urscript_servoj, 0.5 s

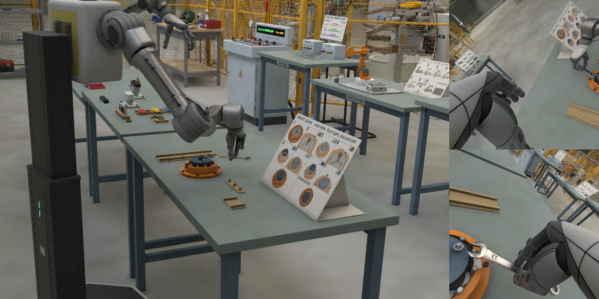R joints 11 44 -38 108 40 -49 9, 542 -234 71, -3 8 -100, 81 58 2, 8, tips 16 38 134, 26 62 135, 7 63 135, -11 47 60. L joints 49 64 -26 128 82 -79 17, 570 210 466, 0 1 -100, -64 77 0, 104, tips 9 10 133, 25 -112 135, 6 -113 135, -11 -113 131. Torso joints 938. Base. Camera -840 -1970 743, 59 76 -28, 79 -61 2
servoj([0.1974, 0.7715, -0.6673, 1.8896, 0.6963, -0.8495, 0.1649]) # right
rq_move(235) # right
set_thumb([0.016, 0.038, 0.134]) # right
set_index([0.026, 0.062, 0.135]) # right
set_middle([0.007, 0.063, 0.135]) # right
set_ring([-0.011, 0.047, 0.060]) # right
servoj([0.8529, 1.1189, -0.4534, 2.2375, 1.4322, -1.3813, 0.2919]) # left
rq_move(0) # left
set_thumb([0.009, 0.010, 0.133]) # left
set_index([0.025, -0.112, 0.135]) # left
set_middle([0.006, -0.113, 0.135]) # left
set_ring([-0.011, -0.113, 0.131]) # left
set_torso([0.938])
set_base([0.000, 0.000, 0.0000])

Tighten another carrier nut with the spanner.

servoj([0.6379, 0.7222, -0.9152, 1.5772, 1.4827, -1.0007, -0.8086]) # right
rq_move(255) # right
set_thumb([0.010, 0.058, 0.127]) # right
set_index([0.024, 0.052, 0.132]) # right
set_middle([0.007, 0.055, 0.131]) # right
set_ring([-0.011, 0.046, 0.060]) # right
servoj([0.8520, 1.1220, -0.4498, 2.2418, 1.4355, -1.3816, 0.2943]) # left
set_base([0.000, 0.000, -0.0002])
